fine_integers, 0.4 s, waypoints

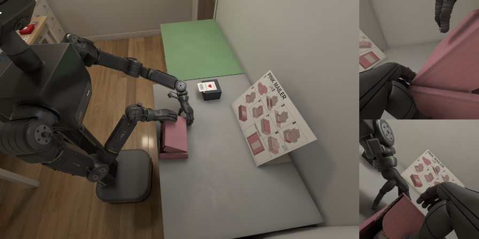R 451 48 133, 36 7 -93, 91 18 37, 61, tips 13 1 104, 18 74 105, 3 75 105, -10 75 102, -23 76 91. L 528 94 41, -27 -46 -85, -62 76 -21, 74, tips 12 4 104, 17 -83 105, 3 -82 105, -11 -83 102, -23 -80 90. Base. Camera 503 -453 867, 1 56 -83, 100 -5 -3
45076,4806,13333,18246,22203,4276,6109,1302,102,10407,1802,7445,10534,306,7497,10517,-1044,7509,10218,-2349,7610,9102,52789,9362,4147,8283,-25408,5111,7379,1241,368,10416,1699,-8312,10481,325,-8230,10505,-1103,-8276,10222,-2271,-8023,8963,0,0,0

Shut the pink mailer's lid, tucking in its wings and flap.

43969,4824,10307,18651,22672,3426,4627,1302,602,10407,1802,7454,10534,303,7554,10514,-1046,7574,10218,-2349,7710,9102,52809,9371,4104,8268,-25410,5095,7294,1247,363,10419,1749,-8224,10503,328,-8299,10504,-1096,-8213,10217,-2291,-8333,8803,1,4,-2
